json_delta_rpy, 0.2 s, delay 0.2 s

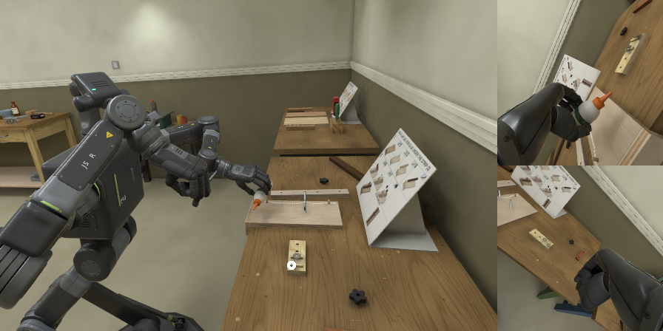R 390 -310 1162, 0 0 -100, 100 -1 0, 0, tips 21 44 80, 17 48 124, 6 44 75, -10 40 66, -22 39 60. L 523 85 978, 56 20 -81, -77 47 -42, 38, tips 16 -19 124, 21 -73 126, 5 -72 125, -12 -71 122, -28 -69 109. Base. Camera 551 -886 1466, -6 93 -37, 100 4 -7

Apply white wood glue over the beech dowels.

{"right": {"position": {"x": 0.5, "y": -0.1, "z": -0.2}}, "left": {"position": {"x": 0.7, "y": -28.8, "z": -1.7}, "rotation": {"roll": -7.8, "pitch": 3.1, "yaw": -0.2}, "grip": 0.24}}
